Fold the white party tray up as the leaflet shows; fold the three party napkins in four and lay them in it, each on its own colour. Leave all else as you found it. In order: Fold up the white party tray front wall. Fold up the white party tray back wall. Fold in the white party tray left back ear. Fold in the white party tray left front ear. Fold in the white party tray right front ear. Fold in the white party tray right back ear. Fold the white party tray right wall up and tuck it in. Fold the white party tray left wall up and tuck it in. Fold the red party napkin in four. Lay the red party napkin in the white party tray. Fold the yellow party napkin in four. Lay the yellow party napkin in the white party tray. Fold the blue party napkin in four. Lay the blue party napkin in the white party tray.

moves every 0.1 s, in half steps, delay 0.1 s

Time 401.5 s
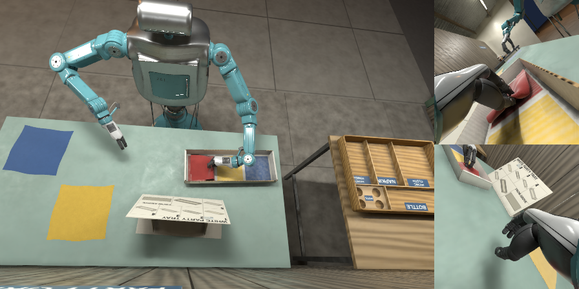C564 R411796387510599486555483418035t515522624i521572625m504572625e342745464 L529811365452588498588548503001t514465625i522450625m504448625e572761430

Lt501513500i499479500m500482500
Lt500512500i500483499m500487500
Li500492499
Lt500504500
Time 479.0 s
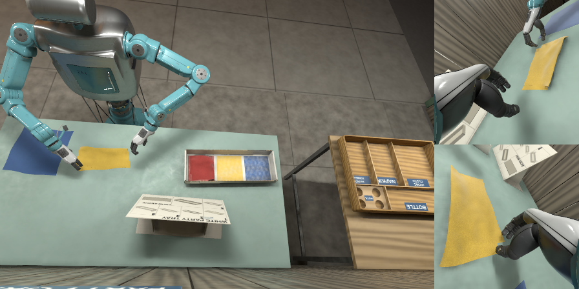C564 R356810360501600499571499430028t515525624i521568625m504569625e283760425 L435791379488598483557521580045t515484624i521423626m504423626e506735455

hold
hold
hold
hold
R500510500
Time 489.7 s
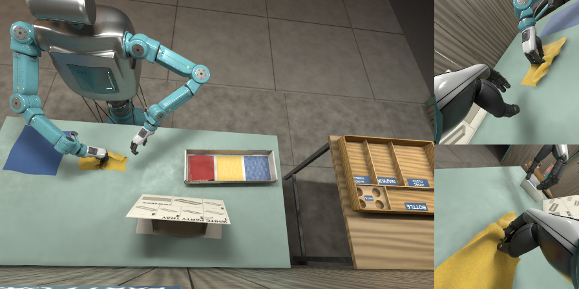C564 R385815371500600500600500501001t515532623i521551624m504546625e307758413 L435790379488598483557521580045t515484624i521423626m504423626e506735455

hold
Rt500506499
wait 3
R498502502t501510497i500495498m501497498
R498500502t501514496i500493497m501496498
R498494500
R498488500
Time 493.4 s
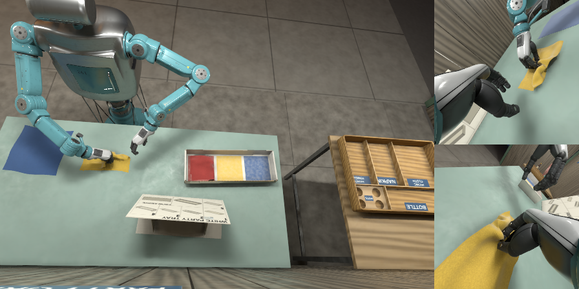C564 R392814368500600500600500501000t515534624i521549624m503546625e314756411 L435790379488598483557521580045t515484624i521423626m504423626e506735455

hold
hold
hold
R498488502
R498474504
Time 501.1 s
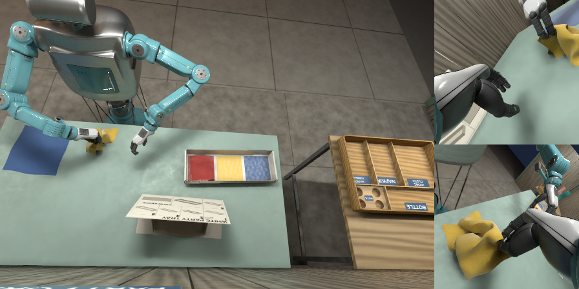C564 R379794385501600500597499524000t515534624i521549624m503546625e295753412 L435790379488598483557521580045t515484624i521423626m504423626e506735455

R498538464500516500500
R498536462500516500500
R496536462498518500500
R496538462498520500500
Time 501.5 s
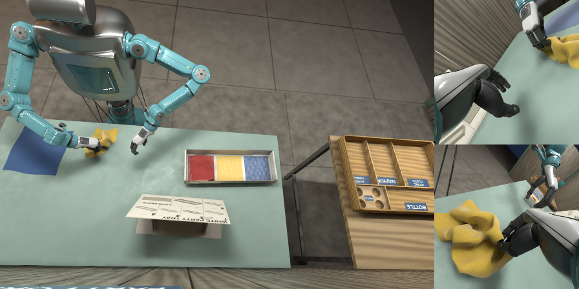C564 R378802377501600501599499513000t515534624i521549624m503546625e297755413 L435790379488598483557521580045t515484624i521423626m504423626e506735455

R498536462500520500500
R498530468500514500500
R498522478498510500500
R500512490498506500500
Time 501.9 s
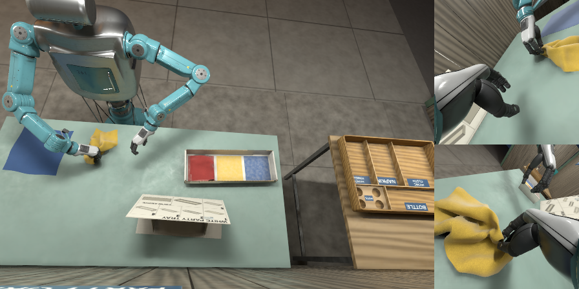C564 R377809370500600501600500501000t515534624i521549624m503546625e300757414 L435790379488598483557521580045t515484624i521423626m504423626e506735455

hold
R500500500
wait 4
R500498500
hold
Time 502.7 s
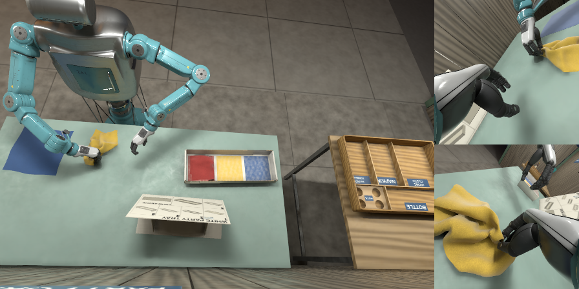C564 R377810369500600500600500499000t515534624i521549624m503546625e300757414 L435790379488598483557521580045t515484624i521423626m504423626e506735455

hold
hold
R500502512
R500504524
R500506534
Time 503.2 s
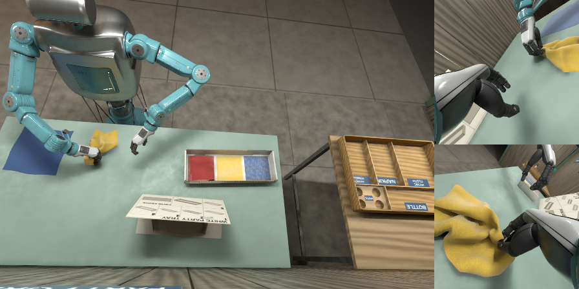C564 R377810370500600500600500499000t515534624i521549624m503546625e300757414 L435790379488598483557521580045t515484624i521423626m504423626e506735455

R500506540
R500508546
R500506548
R500506548
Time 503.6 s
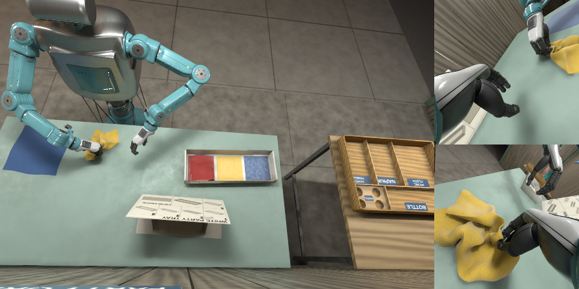C564 R378811378500600500600500499000t515534624i521549624m503546625e296760417 L435790379488598483557521580045t515484624i521423626m504423626e507735455

R498506544
R500506538
R500504528
R502502514
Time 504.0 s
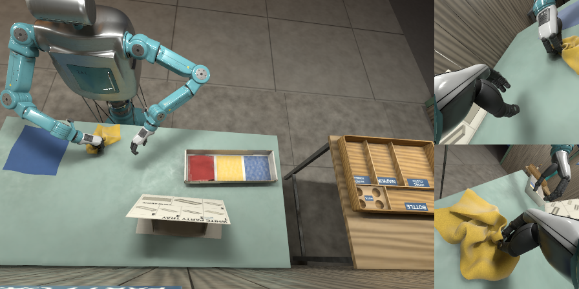C564 R378812387500600500600500499000t515534624i521549624m503546625e292763421 L435790379488598483557521580045t515484624i521423626m504423626e507735455

hold
hold
R500500500
hold
R498500504
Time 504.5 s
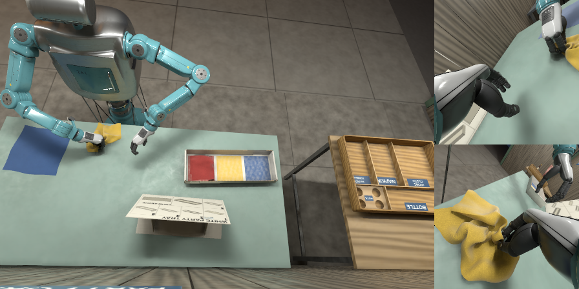C564 R378812389500600500600500499000t515534624i521549624m503546625e292763422 L435790379488598483557521580045t515484624i521423626m504423626e507735455

R498500512500502500500e490496502
R496502522500504500500
R494500530500506500500
R494502538500506500500
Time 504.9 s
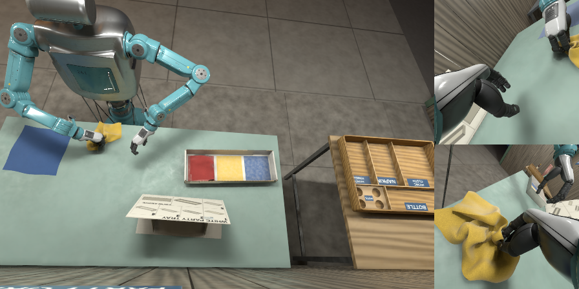C564 R377812392500600500600500497000t515534624i521549624m503546625e290763423 L435790379488598483557521580045t515484624i521423626m504423626e506735455

R494502538500506500500
R494502534500506500500
R496500526500504500500
R498500518
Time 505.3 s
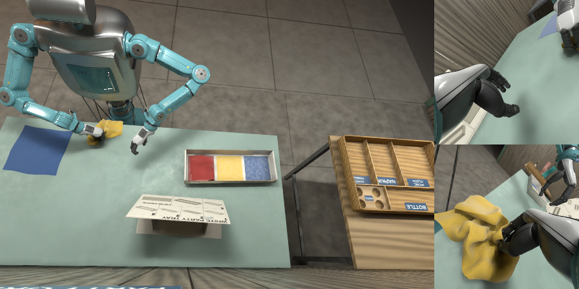C564 R376813400501600500600499493000t515534624i521549624m503546625e286765427 L435790379488598483557521580045t515484624i521423626m504423626e506735455

R498500508500502500500
hold
hold
hold
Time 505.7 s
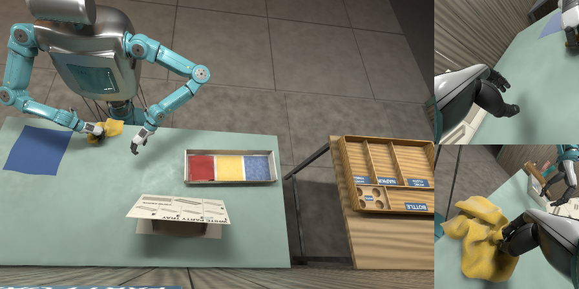C564 R376813401500600499600500492000t515534624i521549624m503546625e285765428 L435790379488598483557521580045t515484624i521423626m504423626e506735455

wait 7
Rt501512496i499495498m501497497
Rt500502499i500507501m500509500
Rt500488500i500522502m500520501
Rt500480501i500525502m500529501
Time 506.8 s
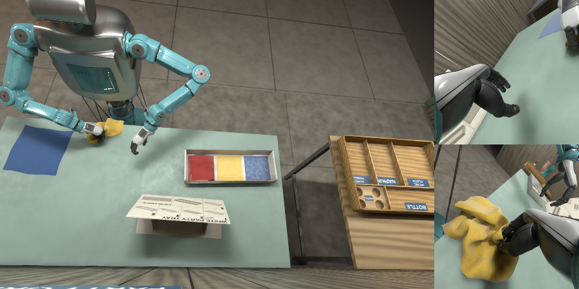C564 R376813401500600500600499492000t516535623i521551624m504548625e285765428 L435790379488598483557521580045t515484624i521423626m504423626e506735455

Ri500523501
Rm501515500
Rm500506499
hold
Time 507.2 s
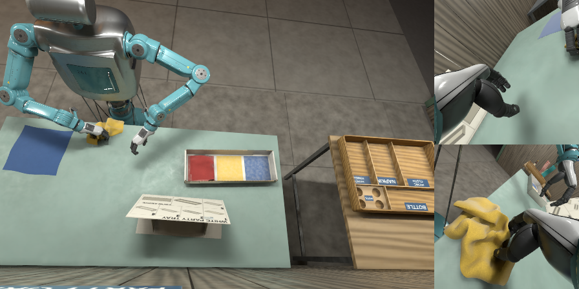C564 R376813401500600500600499492046t515516624i521578626m504577626e285765428 L435790379488598483557521580045t515484624i521423626m504423626e506735455

hold
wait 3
R500498500
R502492500
R500484498
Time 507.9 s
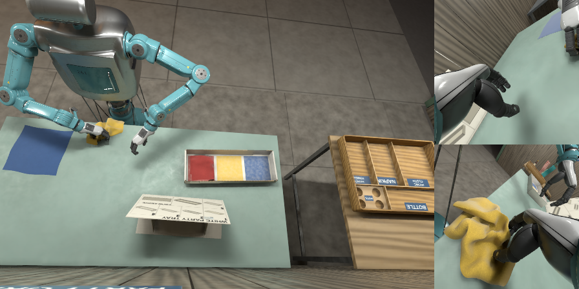C564 R376812401500600500600499492050t515515624i521580626m504579625e285765428 L435790379488598483557521580045t515484624i521423626m504423626e506735455

R498472498500504498500
R494462498500510496500
R488454496500516496500
R484454494498520494500
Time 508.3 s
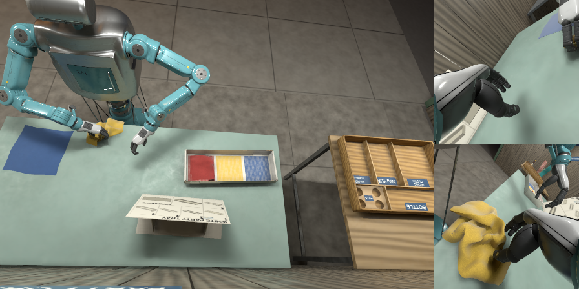C564 R376807401502600499599498488050t515515624i521580626m504579625e284764428 L435790379488598483557521580045t515484624i521423626m504423626e506735455

R482462492496526492500
R480472492496528492500
R478478492498530492500
R476480492496530494500
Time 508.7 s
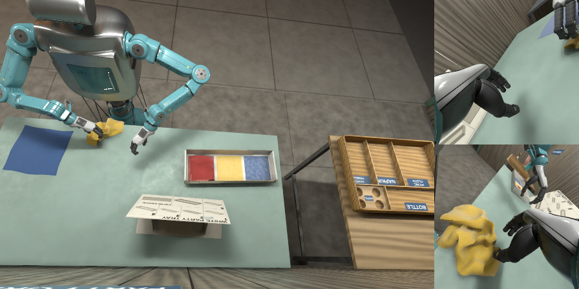C564 R372799399507600497596493471050t515515624i521580626m504579625e279763431 L435790379488598483557521580045t515484624i521423626m504423626e506735455

R472482492496530494500
R470484492496530492500
R468488490496530492500
R466490490496530492500
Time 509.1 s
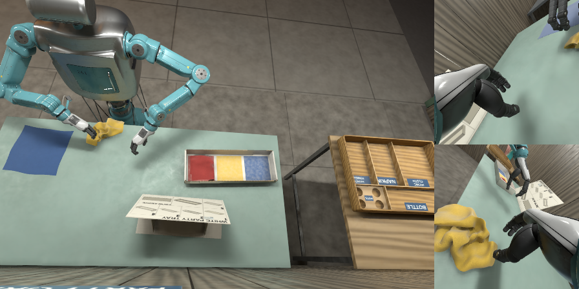C564 R366795398511599492586487451050t515515624i521580626m504579625e274764437 L435790379488598483557521580045t515484624i521423626m504423626e506735455

R464494492496530494500
R464496494496528494500
R472498494496522496500
R480498494498514496500
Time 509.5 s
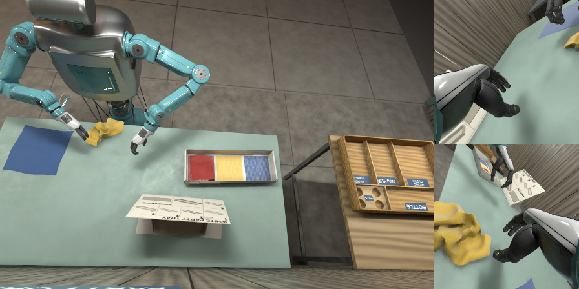C564 R359793396513598487573481435050t515515624i521580626m504579625e269765445 L435790379488598483557521580045t515484624i521423626m504423626e506735455

hold
R498500498500502500500
hold
hold
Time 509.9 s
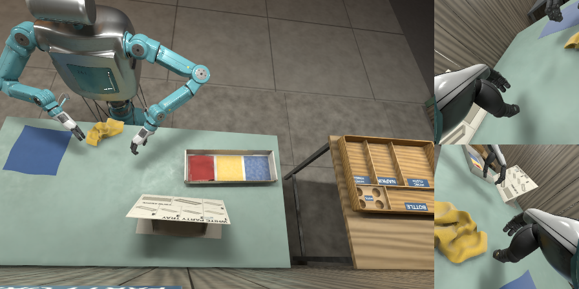C564 R357793395514598485568479430050t515515624i521580626m504579625e267765448 L435790379488598483557521580045t515484624i521423626m504423626e506735455

hold
B494501500
B483503500
B468505500
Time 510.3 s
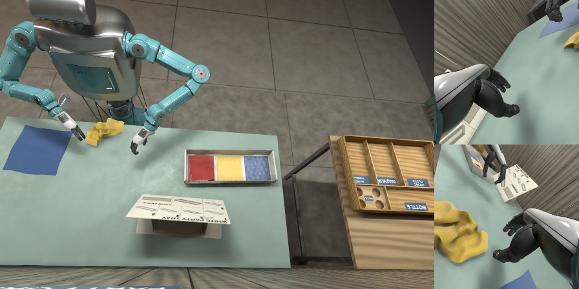C564 R357793396514598485568480430050t515515624i521580626m504579625e268765448 L435791380488598484557520580045t515484624i521423626m504423626e507735456

B456507500
R500498506 B447508500
B442509500
B441509500
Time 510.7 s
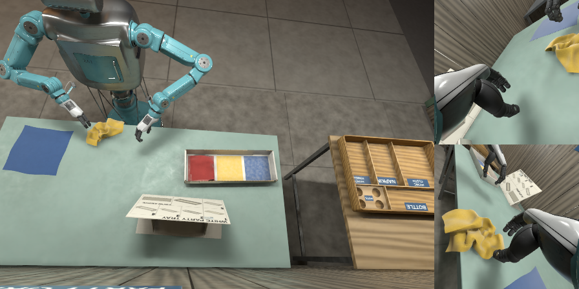C564 R360793416514598485568480430050t515515624i521580626m504579625e271765466 L439791400488598484557520580045t515484624i521423626m504423626e510735473

B444508500
B451507500
B462506500
B474504500
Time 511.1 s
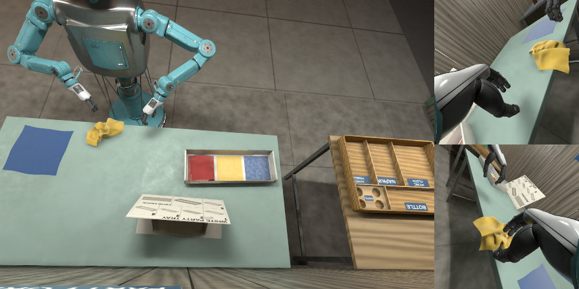C564 R364793440514598485568479430050t515515624i521580626m504579625e275765490 L443790424488598483557521580045t515484624i521423626m504423626e513735497

B488502500
hold
hold
hold
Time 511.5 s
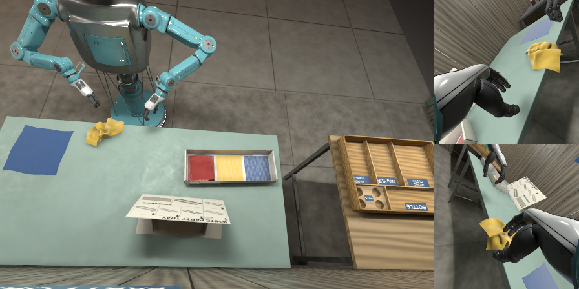C564 R365793445514598485568480430050t515515624i521580626m504579625e276765498 L443791428488598483557521580045t515484624i521423626m504423626e515735505

hold
hold
hold
R498500498496502496500t500499500m500501500 L496502502494498504500m500499500
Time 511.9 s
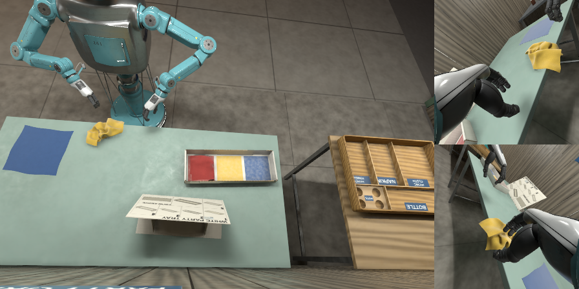C564 R365793444514598485568480430050t515515624i521580626m504579625e276765497 L443790428488598483557521580045t515484624i521423626m504423626e515735504

R496500498488504490500t500495500i500505500m500505500 L490502508488498508500t500506500i500494500m500493500
R492502498482506484500 L484502516480498512500t500507500i500493500m500493500
R492504496478508482500 L478504520474496516500m500494500
R492504496474508480500 L474504522472496518500
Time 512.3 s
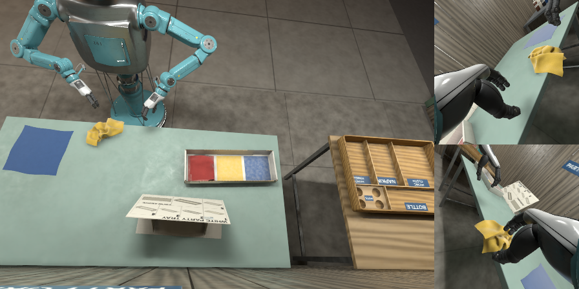C564 R364793444521595476564468430058t515511624i521584626m504583625e274766503 L441791430482595473554532578056t515489625i521417626m504417626e515736507

R494504498474508478500 L474506520472496518500
R494504500474508478500 L474506520472496518500
R494506502474508478500 L474508520472496518500
R494508502474508478500 L476510522472496516500
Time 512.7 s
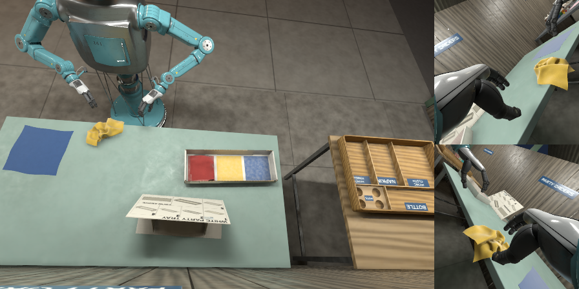C564 R363793442533584457553446435059t515510624i521584626m504584625e273768517 L435791434470584455545554571059t515490624i521416626m504416626e512746519

R494508502474510478500 L476510522472496516500
R494508504474510480500 L476510522470496516500
R494508504474510480500 L474512520470494518500
R496508504474508482500 L474512520472494516500
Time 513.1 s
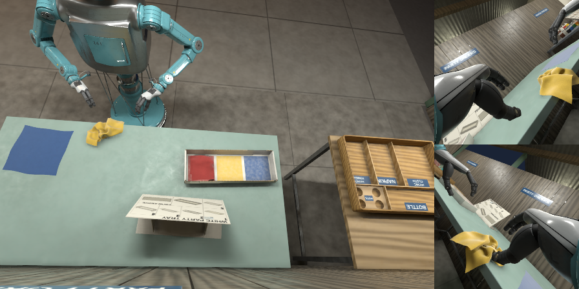C564 R362794442542569441540427444059t515510624i521584626m504584625e282774535 L429793438462568438536573558059t515490624i521416626m504416626e497764538

R496510506472508482500 L472512518472496516500
R496510508470508484500 L470512518472496516500
R496510510470510484500 L470512520470496516500
R498510510472510484500 L468512518470496514500
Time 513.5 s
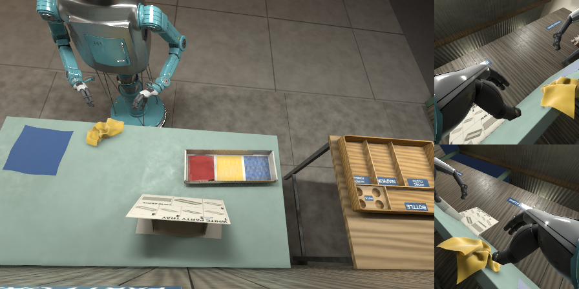C564 R361796443545549426527413459059t515510624i521584626m504584625e300779550 L423795441458549424524587543059t515490624i521416626m504416626e473776552

R500510512472508482500 L468514518472496514500
R500512514472508482500 L468514518472496516500e430516497
R500512516472508484500e546508492 L470514518470496516500e450514487
R502512516470508484500e528510480 L470514518470496516500e464514476
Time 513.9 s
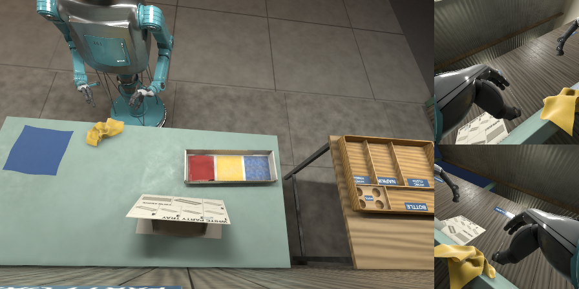C564 R361797446545527415514404476059t515510624i521584626m504584625e317781555 L417797445456527414513596524059t515490624i521416626m504416626e454780555

R500512514472508484500e518512472 L468514516472496514500e474514472
R500512510478508486500e512512474 L474512512478498512500e482514472
R500508508484506490500e506510478 L482510508484498510500e488510476
R500504506e504504488 L490506506
